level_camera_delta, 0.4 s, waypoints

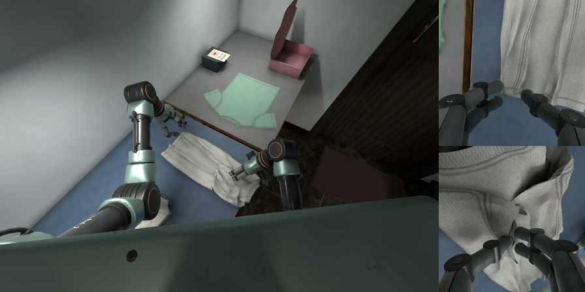R 68 656 242, -53 85 1, -68 -42 -60, 4, tips 0 -10 144, 12 12 146, -12 11 146. L -173 607 423, 30 95 10, -48 24 -84, 22, tips 0 20 146, 12 -19 147, -12 -19 147. Base. Camera 1476, 0 87 49, 100 0 0

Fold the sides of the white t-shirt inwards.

R504505504500500500496t500505501i500493501m500493501 L500500500t500499500i500500500m500500500 B500500500
